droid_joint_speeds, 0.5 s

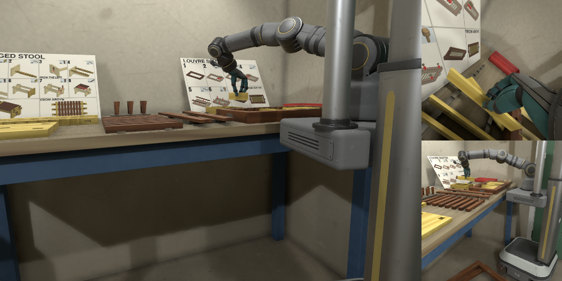R joints -22 62 35 39 -68 98 123, 584 212 891, 16 1 -99, 21 -98 3, 2, tips 13 32 105, 18 46 106, 3 46 106. Torso joints 455. Base. Camera -605 500 893, 98 -13 -17, -14 -99 -2

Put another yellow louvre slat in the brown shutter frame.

[0.54, -0.46, 0.32, 0.97, 0.13, -0.25, 0.32, 1.00, 0.000, 0.000, 0.000, 0.000, 0.000, 0.000, 0.000, 0.000, 0.000, 0.001, 0.000, 0.000, 0.000]
